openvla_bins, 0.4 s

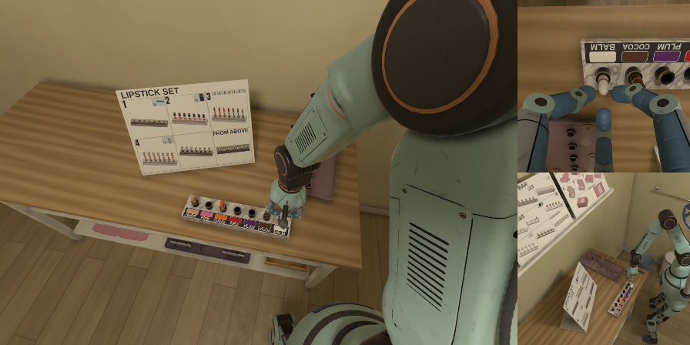R 73 109 698, -2 55 84, -74 -57 35, 21, tips 0 -18 146, 15 9 146, -16 9 147. Base. Head -3 56. Camera 746, 0 -56 -83

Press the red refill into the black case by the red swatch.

130 123 127 128 128 128 37 128 128 128 128 128 128 128 128 128 128 128 128 128 128
